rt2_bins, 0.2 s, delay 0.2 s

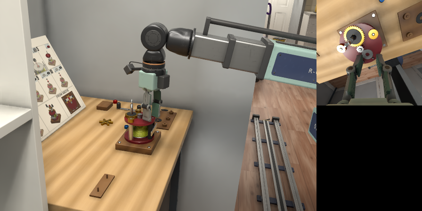R 650 -12 100, 1 1 -100, -50 -87 -1, 32. Base. Camera 557 847 466, 8 -93 -36, -99 -10 4

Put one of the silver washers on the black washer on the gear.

0 128 131 129 129 131 128 172 128 128 128
